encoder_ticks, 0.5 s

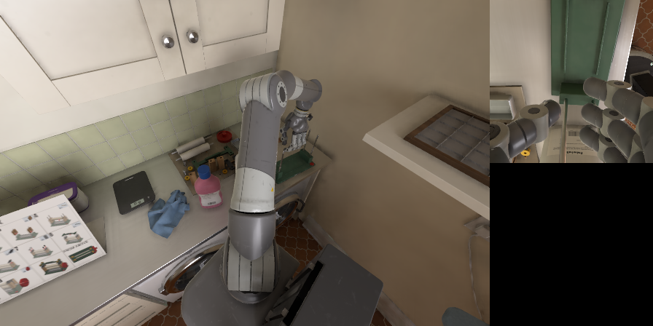R joints 51 51 -34 75 7 87 84, 295 -579 183, 5 17 -98, -95 31 0, 21, tips 0 -24 176, 30 21 178, 0 21 178, -30 21 178. Torso joints 905. Base. Head -49 49. Camera -9 98 861, 43 -49 -76, -75 -66 0
2625,2623,1665,2896,2126,3038,2999,21,0,-24,176,30,21,178,0,21,178,-30,21,178,905,0,0,2048,1494,2609

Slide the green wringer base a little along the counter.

2629,2701,1684,2923,2219,2911,3017,21,0,-24,176,30,21,178,0,21,178,-30,21,178,905,0,0,2048,1496,2609
